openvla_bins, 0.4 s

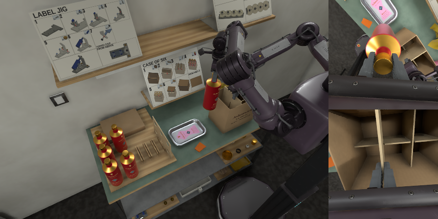R 453 -79 1323, 4 67 74, 89 -36 27, 3. L 267 -169 1083, 4 67 74, 31 -72 63, 31. Base. Camera 1214, -4 -66 -75

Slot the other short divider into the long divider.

128 133 133 128 128 128 0 128 128 128 128 128 128 0 128 128 128
